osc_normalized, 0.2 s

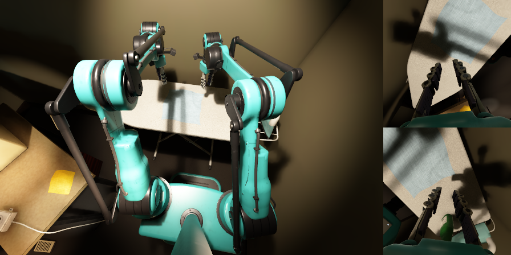R 652 22 1026, -1 0 -100, 74 -67 0, 31. L 613 266 1066, -1 0 -100, -74 -67 1, 31. Camera 38 11 1699, 44 7 -90, 16 -99 0

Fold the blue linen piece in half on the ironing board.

[0.084, 0.053, -0.216, 0.002, 0.001, 0.356, 0.46, 0.199, -0.053, -0.290, 0.010, -0.009, -0.368, 0.46]
